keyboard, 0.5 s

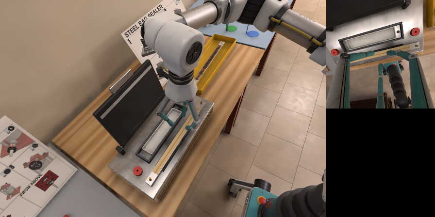R -9 527 338, -5 100 1, 98 5 21, 44, tips 0 -29 199, 24 14 200, -25 14 199. Base. Camera 1532, -10 79 60, 99 13 0

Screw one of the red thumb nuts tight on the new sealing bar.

> d21 r2 w84 i9 q57 j1
